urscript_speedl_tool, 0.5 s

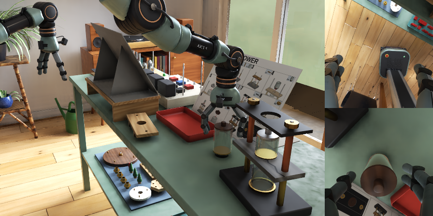R 189 437 948, 0 100 0, -94 0 34, 86, tips 0 -52 145, 12 51 147, -12 50 146. L -430 332 1255, 0 100 0, 77 0 -63, 126, tips 0 75 145, 12 -74 147, -12 -74 147. Base. Camera 525, 0 36 93, 100 0 0

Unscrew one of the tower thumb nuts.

speedl(in_tool([0.014, -0.001, -0.139, 0.00, 0.00, 0.33]), a=5) # right
rq_move(81) # right
set_thumb([0.000, 0.000, 0.000]) # right
set_index([0.000, 0.000, 0.000]) # right
set_middle([0.000, 0.000, 0.000]) # right
speedl(in_tool([-0.001, 0.000, 0.000, 0.00, 0.00, 0.00]), a=5) # left
rq_move(0) # left
set_thumb([0.000, 0.000, 0.000]) # left
set_index([0.000, 0.000, 0.000]) # left
set_middle([0.000, 0.000, 0.000]) # left
set_base([0.000, 0.000, 0.000])
